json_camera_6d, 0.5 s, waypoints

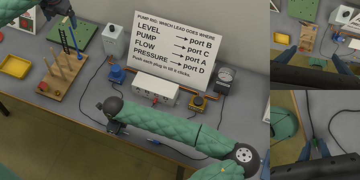R -69 172 1514, 6 50 86, 37 -81 45, 28. L -297 -276 1409, 6 51 86, 92 32 -25, 110. Camera 1411, -6 -50 -86
{"right": {"position": [-0.069, 0.172, 1.514], "rotation": [-0.926, -0.293, 0.239, 0.372, -0.813, 0.448], "gripper": 0.028}, "left": {"position": [-0.297, -0.276, 1.409], "rotation": [0.399, -0.803, 0.443, 0.915, 0.317, -0.250], "gripper": 0.110}}

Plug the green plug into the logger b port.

{"right": {"position": [-0.068, 0.178, 1.523], "rotation": [-0.926, -0.292, 0.238, 0.371, -0.813, 0.448], "gripper": 0.000}, "left": {"position": [-0.297, -0.276, 1.409], "rotation": [0.399, -0.803, 0.443, 0.915, 0.317, -0.249], "gripper": 0.110}}
